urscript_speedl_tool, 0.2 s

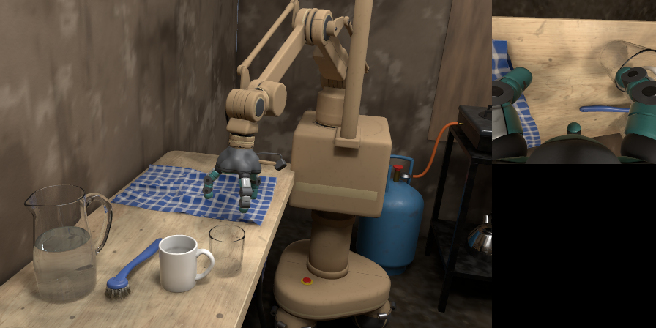R -8 462 1018, -8 99 -15, -66 -16 -74, 109, tips 0 -65 120, 56 32 120, -56 32 120. Camera 592, 1 35 94, 100 -4 0

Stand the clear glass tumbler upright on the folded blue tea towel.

speedl(in_tool([0.116, 0.167, 0.006, -0.33, 0.07, -0.03]), a=5)
rq_move(45)
set_thumb([0.000, 0.000, 0.000])
set_index([0.000, 0.000, 0.000])
set_middle([0.000, 0.000, 0.000])
